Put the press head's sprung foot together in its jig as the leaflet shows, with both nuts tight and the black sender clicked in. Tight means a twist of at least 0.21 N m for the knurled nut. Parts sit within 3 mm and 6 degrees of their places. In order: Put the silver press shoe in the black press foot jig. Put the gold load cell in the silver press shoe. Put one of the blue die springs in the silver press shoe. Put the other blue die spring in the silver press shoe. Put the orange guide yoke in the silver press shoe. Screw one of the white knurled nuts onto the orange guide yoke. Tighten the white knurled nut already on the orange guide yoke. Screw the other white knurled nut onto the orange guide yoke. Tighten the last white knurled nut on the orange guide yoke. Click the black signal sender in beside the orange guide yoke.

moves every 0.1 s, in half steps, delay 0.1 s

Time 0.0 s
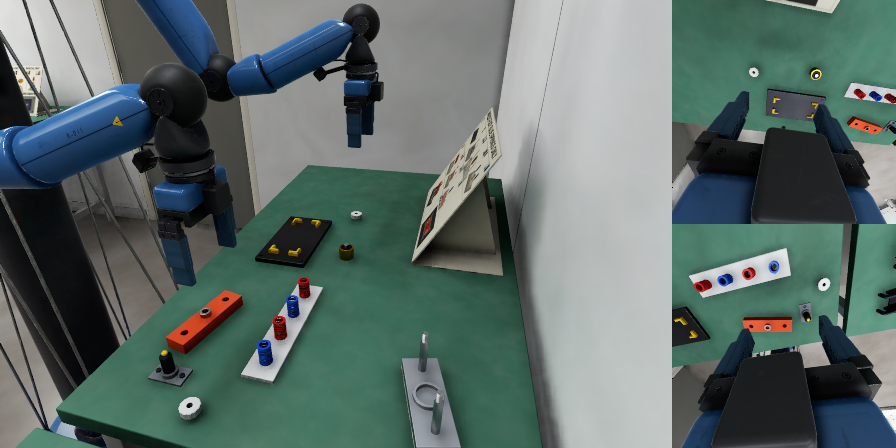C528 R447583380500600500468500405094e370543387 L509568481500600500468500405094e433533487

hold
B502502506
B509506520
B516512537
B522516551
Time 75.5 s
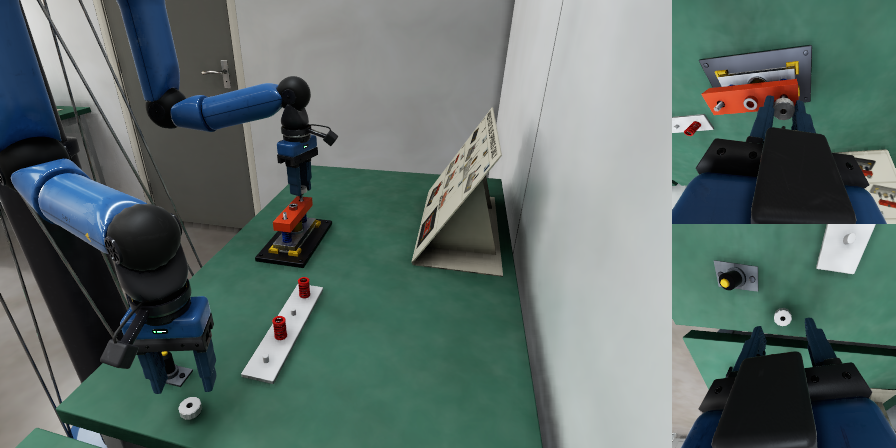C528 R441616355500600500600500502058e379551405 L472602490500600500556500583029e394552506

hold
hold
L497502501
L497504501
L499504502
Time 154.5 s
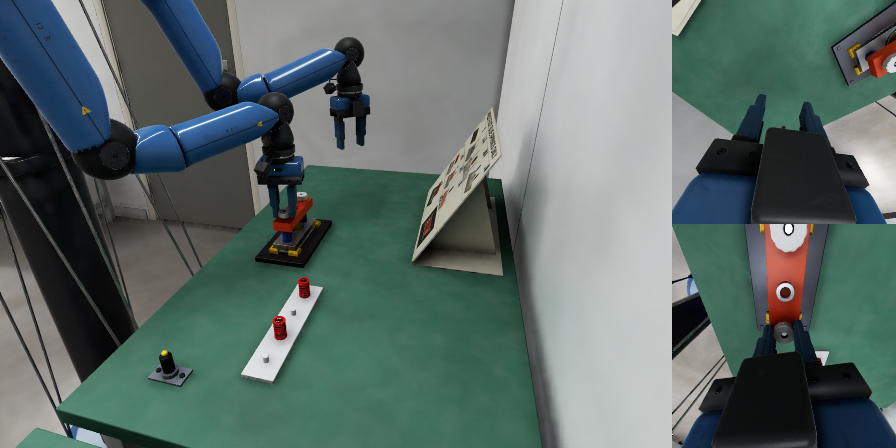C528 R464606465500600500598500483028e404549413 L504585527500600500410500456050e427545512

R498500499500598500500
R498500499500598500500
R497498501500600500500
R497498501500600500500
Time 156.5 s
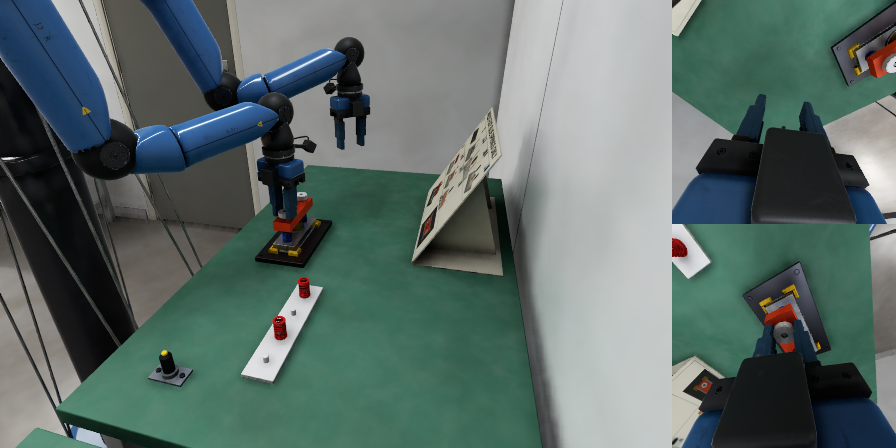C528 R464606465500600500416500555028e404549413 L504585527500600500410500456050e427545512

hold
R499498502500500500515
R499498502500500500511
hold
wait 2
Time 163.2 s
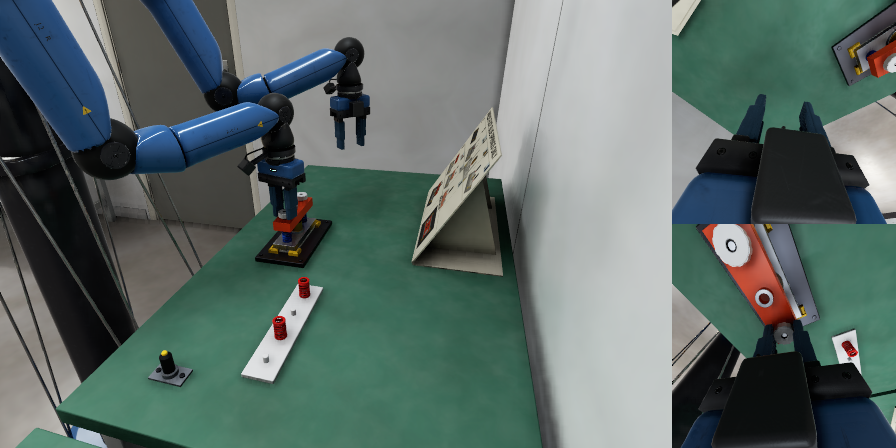C528 R464606465500600500579500439027e404549413 L504586527500600500410500456050e427545512

R497500497500600500500
R496500498500600500500
R496500498500600500500
R496500498500600500500
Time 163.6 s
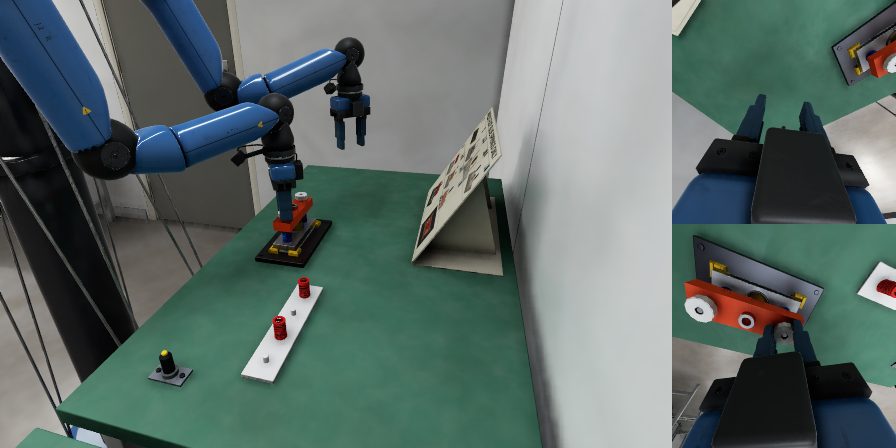C528 R464606465500600500524500403027e404549413 L504586527500600500410500456050e427545512

R496498498500600500500
R496498498500598500500
R496498500500598500500
R496498500500600500500
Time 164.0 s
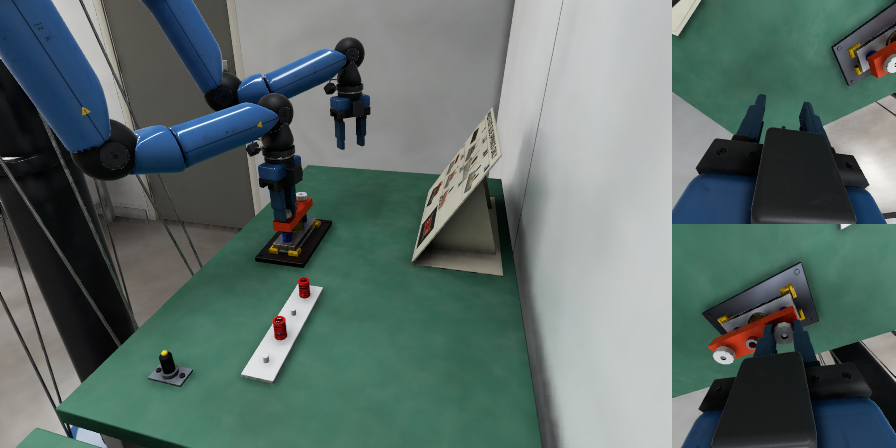C528 R464606465500600500450500414027e403549413 L504586527500600500410500456050e427545512

R496498500500600500500
R497498501502600501500
R497498501502600501500
R497498501500600500500
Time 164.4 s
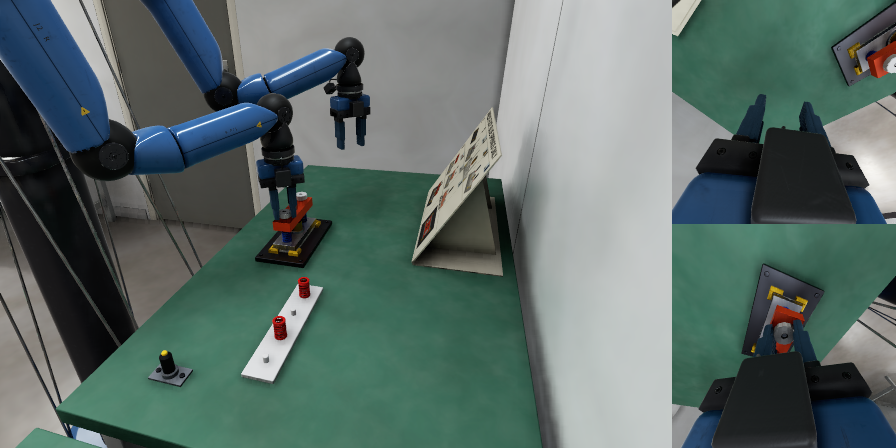C528 R464606465500600500402500483027e403549413 L504586527500600500410500456050e427545512

R497498501500600500500
R497498501500584500500
R499498502500558500500
R499498502500534500500
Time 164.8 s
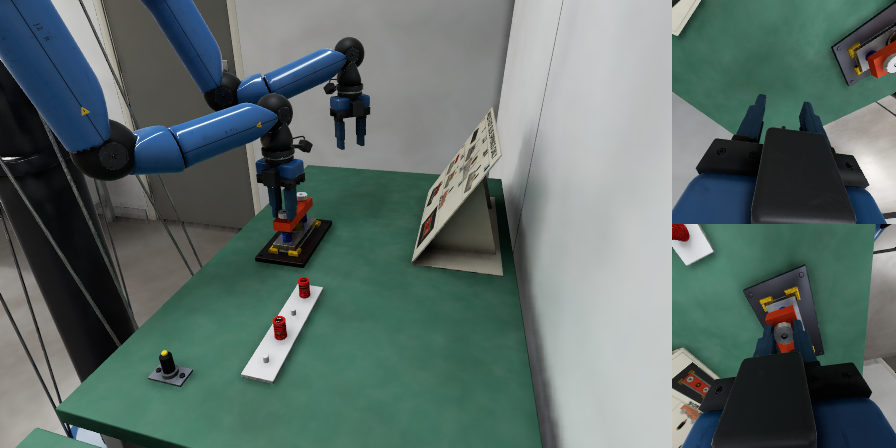C528 R464606465500600500410500544027e403549413 L504585527500600500410500456050e427545512

R499498502500514500500
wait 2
R499498502500500500515
R499498502500500500512
hold
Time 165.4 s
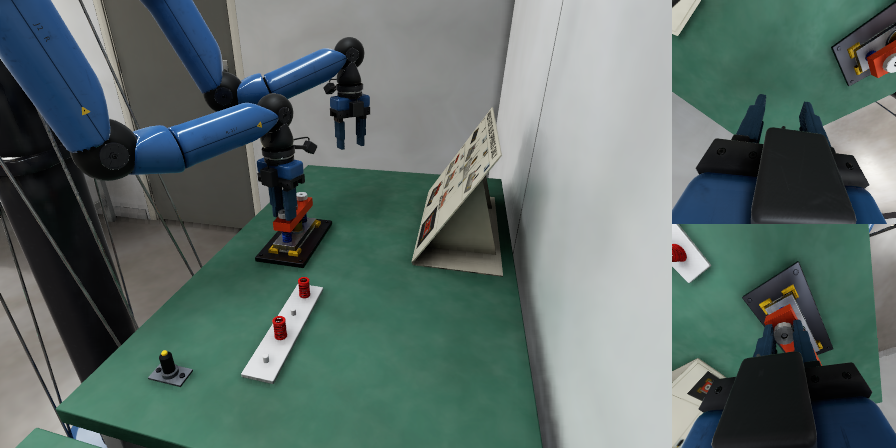C528 R464607465500600500418500557027e403549413 L504585527500600500410500456050e427545512

hold
hold
hold
R498498499500486500500
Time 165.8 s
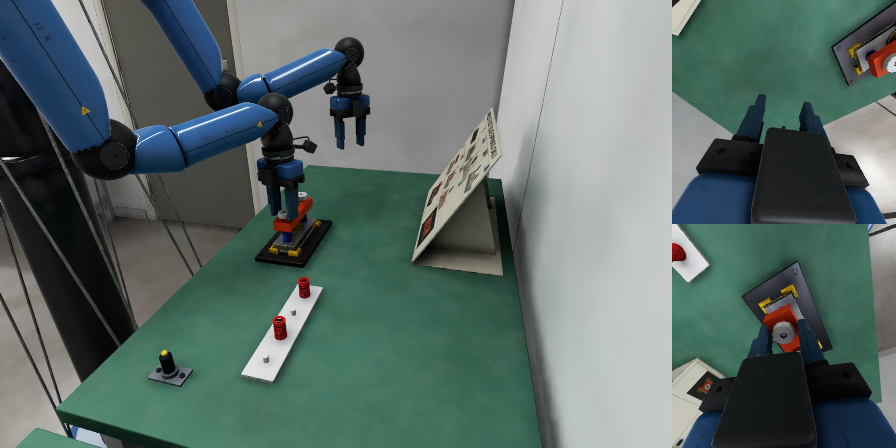C528 R464606465500600500418500557039e404549413 L504585527500600500410500456050e427545512

R501500498500464500500
R501502498500440500500
R500500500500418500500
R497500501500404500500
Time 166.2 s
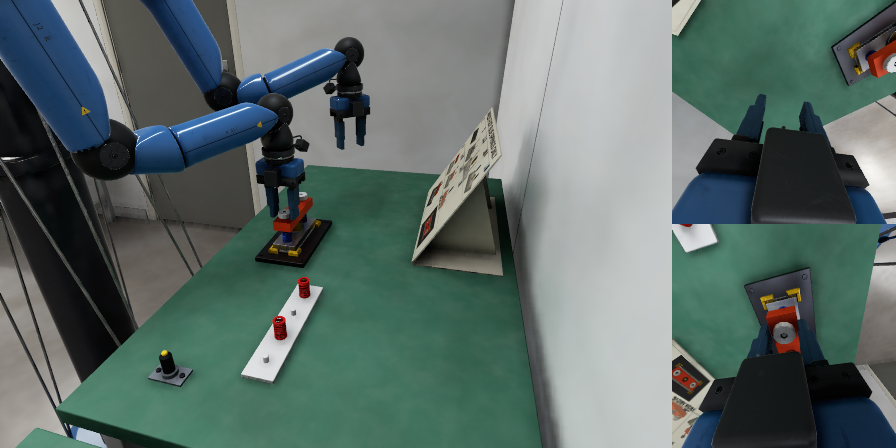C528 R464606465500600500403500526039e404549413 L504585527500600500410500456050e427545512

R498498499500400500500
R501498498500400500500
R501500498500400500500
R500500500500400500500
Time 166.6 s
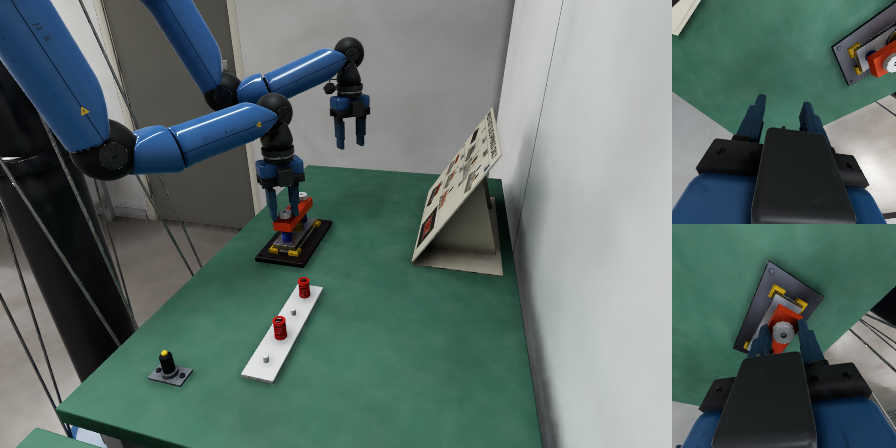C528 R464606465500600500413500451039e403549413 L504585527500600500410500456050e427545512

R500500500500400500500
R500498500500400500500
R500498500500400500500
R499500502500400500500
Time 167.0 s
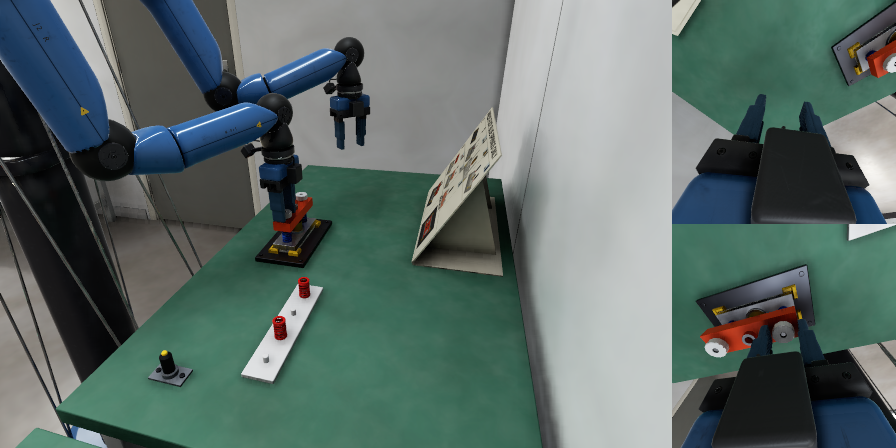C528 R464606465500600500463500407039e403549413 L504585527500600500410500456050e427545512

R500500500500400500500
R498500499498400499500
R498500499498400499500
R500500500499400502500
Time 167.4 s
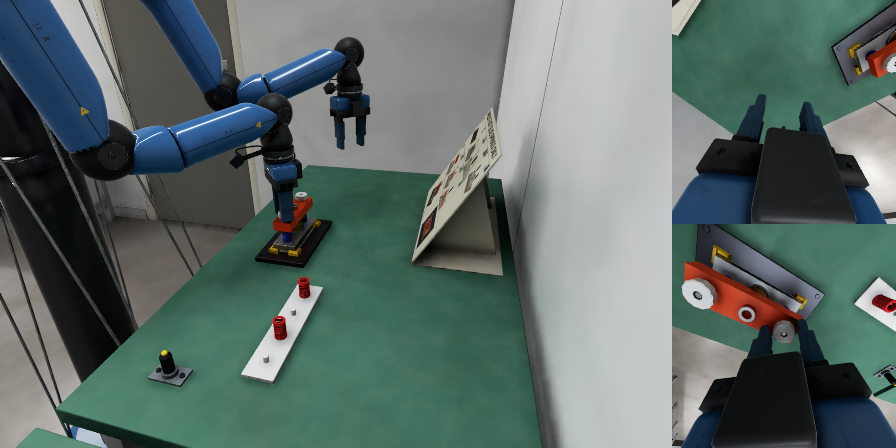C528 R464606465500600500547500412039e403549413 L504585527500600500410500456050e427545512

R502498501499400502500
R500498500500400500500
R500500500500398500500
R500500500500398500500
